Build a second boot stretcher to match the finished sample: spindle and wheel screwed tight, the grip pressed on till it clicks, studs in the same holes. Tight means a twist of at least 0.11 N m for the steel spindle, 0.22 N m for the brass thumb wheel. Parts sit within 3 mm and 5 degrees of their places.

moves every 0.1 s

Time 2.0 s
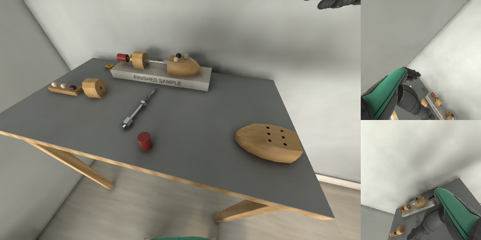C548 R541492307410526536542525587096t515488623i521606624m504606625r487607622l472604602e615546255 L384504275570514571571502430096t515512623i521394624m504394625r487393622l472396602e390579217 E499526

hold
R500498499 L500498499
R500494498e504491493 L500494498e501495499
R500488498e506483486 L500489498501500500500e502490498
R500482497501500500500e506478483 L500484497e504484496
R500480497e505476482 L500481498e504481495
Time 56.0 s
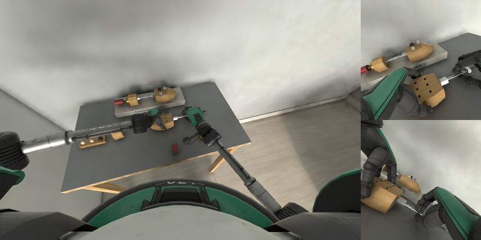C556 R507640353469578555473438574008t515532624i524556625m507554625r490543556l478542551e570601237 L478638342537593509525500403076t516496625i524406626m506405625r490457556l478458551e394568273 E500554

Rt500492500i500510500m500511500r500499504l501498502
Rt500488500i500514500m500516500l500499502
Rt500491500i500513500m500514500r500498507l500499504
Rt500496500l500499503
Rr500501503l501497504
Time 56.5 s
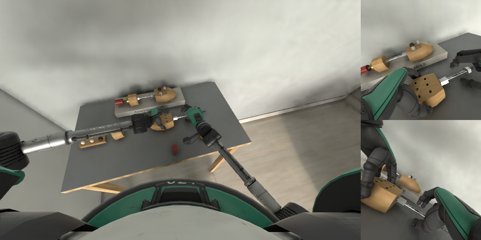C556 R507640353469578555473438574034t515521625i524571625m507571625r490541563l478541555e570601237 L478638342537593509525500403076t516496625i524406626m506405625r490457556l478458551e394568273 E500554

R501498499t500501500r500500502l501498503
R504492494r500500502l501500504
R507485489499500499500r500499502
R510480485494502495500l500500501 Lt501455491m500524498
R515479483489504490500l500500501
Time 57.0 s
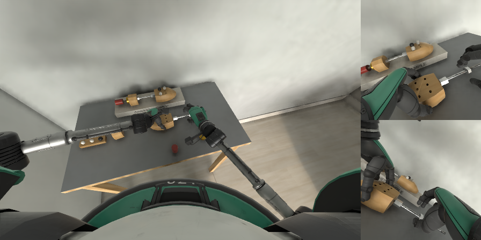C556 R510634349472580553472441576034t515522625i524571625m507571625r490541566l479539559e576600235 L478638342537593509525500403076t516496625i524406626m506405625r490457556l478458551e394568273 E500554

R521483480485505486500
R525488479483505484500
R524491480485504486500e524487509
R519493484489503489500e517490506
R511496492
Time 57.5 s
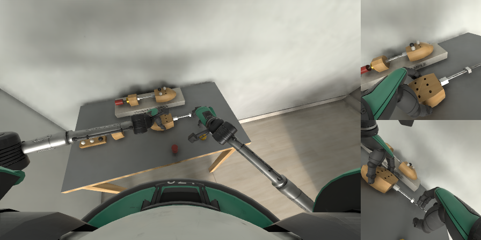C556 R523628337497595532469469590034t515522625i524571625m507571625r490541566l479539560e589594238 L478639342537593509525500403076t516496625i524406626m506405626r490457556l478458551e394568273 E500554

hold
hold
hold
hold
Rt501500500i500502500
Rt521505500i501515501m500508502r500499503
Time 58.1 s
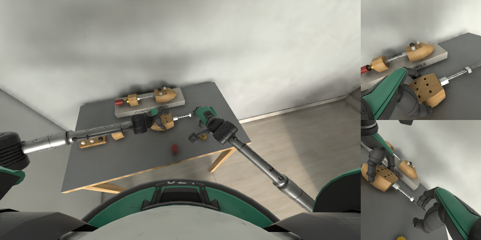C556 R523628337498595531469470590034t516522625i524573625m507571625r490541566l479539560e590593238 L478639342537593509525500403076t516496625i524406626m506405626r490457556l478458551e394568273 E500554

Rt543529490i502540495m500526504r499500521l500497507
Rt550549474i502555483m499557495r495532551l495512533
Rt530563459i501552474m498568479r492585542l485550542
Rt496559457i500529481m498552474r493602507l481578521
Rt487535473i500512490l484568495
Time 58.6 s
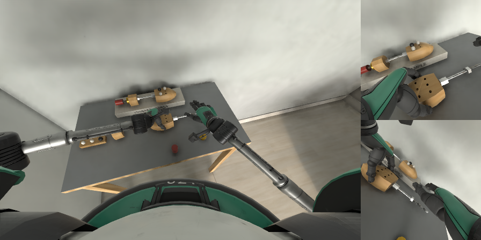C556 R523628337498595531469470590032t566596579i526638603m505648608r482630611l462599602e590593238 L478639342537593509525500403076t516496625i524406626m506405626r490457556l478458551e394568273 E500554

Rt487516489i500507493m499509491l492537482
Rt494504499r500507493l500509492
Rt522486500l503502499
Rt524487497l502504496
Rt525486495
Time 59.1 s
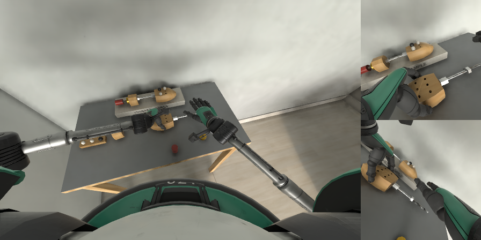C556 R523628337498595531469470590041t577592574i526644597m504654602r482644598l461621587e590593238 L478639342537593509525500403076t516496625i524406626m506405626r490457556l478458551e394568273 E500554

Rt524483492
Rt520482493
Rt518482493
Rt514483494
Rt512484494
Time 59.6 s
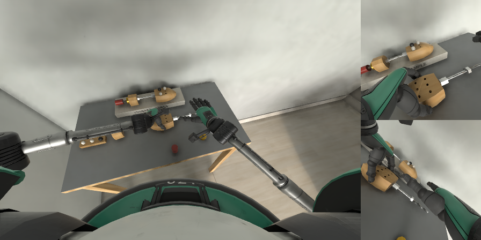C556 R523628337498595531469470590066t605567563i526644597m504654602r482644598l460623585e590593238 L478639342537593509525500403076t516496625i524406626m506405626r490457556l478458551e394568273 E500554

Rt512481492
Rt511479491 Lt500455491i498525500m501524497
Rt510478490
Rt508477490
Rt506477489
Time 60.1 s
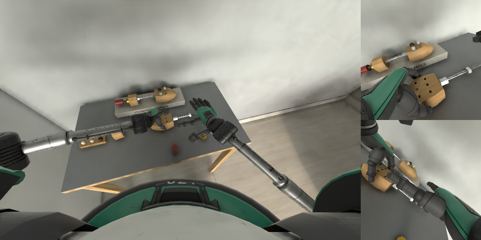C556 R523628337498595531469470590096t621535550i526644597m504654602r482644598l460623585e590593238 L478639342537593509525500403076t515496625i524406626m507405626r490457556l478458551e394568273 E500554

R500504500t504480490 L500502499
R500516500 L500505499
R499528500 L500507499
R499535501
R499535502
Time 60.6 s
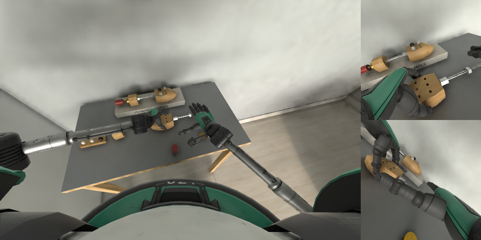C556 R523640338498595531469470590096t623519541i526644597m504654602r482645598l460623585e588595237 L478639343537592510525500403076t516496624i524406626m507405626r490457556l478458551e394569274 E500554

R499531502
R499523501
R500512500
hold
hold
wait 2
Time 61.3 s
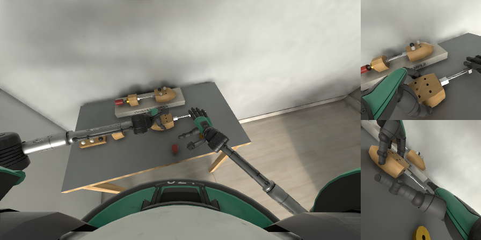C556 R523648338498595531469470590096t623519541i526644597m504654602r482645598l460623585e584596236 L478639343537592510525500403076t516496624i524406626m507405626r490457556l478458551e394569274 E500554

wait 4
R500500502
hold
hold
hold
R501504499
R502508497
